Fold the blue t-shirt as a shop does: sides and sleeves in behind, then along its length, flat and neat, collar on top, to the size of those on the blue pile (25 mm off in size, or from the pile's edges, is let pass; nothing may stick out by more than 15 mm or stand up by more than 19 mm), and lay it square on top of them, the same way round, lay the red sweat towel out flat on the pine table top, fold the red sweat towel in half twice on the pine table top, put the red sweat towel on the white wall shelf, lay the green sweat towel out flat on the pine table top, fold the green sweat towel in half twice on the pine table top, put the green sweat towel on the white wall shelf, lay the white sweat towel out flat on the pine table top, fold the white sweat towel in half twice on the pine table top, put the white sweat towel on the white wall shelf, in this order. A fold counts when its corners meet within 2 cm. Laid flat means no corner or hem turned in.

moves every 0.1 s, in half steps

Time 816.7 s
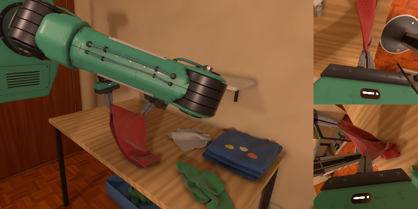C518 R480583466443580519580549536003e519530362 L441584491509599509432513428004e373534554

R458438527515504496500e507484509 L456430557
R459436528513504495500 L454430554501502498500
R458436532511504494500 L453432552
R452436536512504492500 L453432554503500499500e436450527
R450438539510504491500 L452434555e433450523
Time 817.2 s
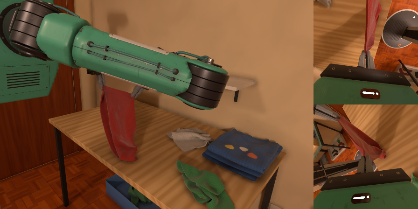C518 R469566474448579531584540538003e521526367 L429565506511599510432515429004e356522563

R449440541510504491500 L452434555
R445438546510504491500 L451434557
R443436550510504491500 L448436558
R441436551510504491500 L447438557503500499500
R440438552510504491500e502472586 L447438556
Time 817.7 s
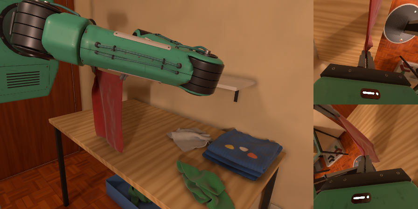C518 R454549487455580541588530538003e523523384 L416548522511599511432516429004e334511567

R436436557510504491500 L447438557
R438440556510504491500 L447442556
R449450547509502493500 L456452546503498499500
R463464534506502496500 L467466531
R480480515 L484482513
